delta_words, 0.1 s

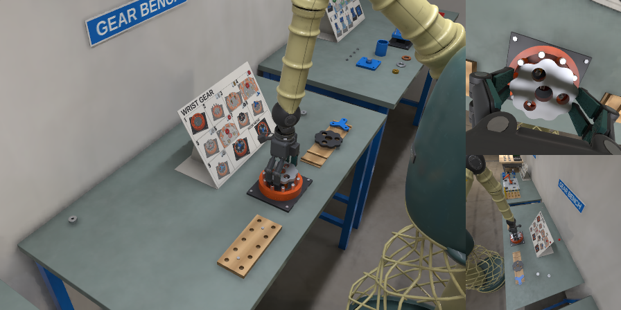R 155 948 1102, 0 100 0, 56 0 83, 105. Base. Camera 1019, 0 62 78, 100 1 0

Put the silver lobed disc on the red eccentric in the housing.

R right 1 down 3 tipaway 0 close 6 B500500500
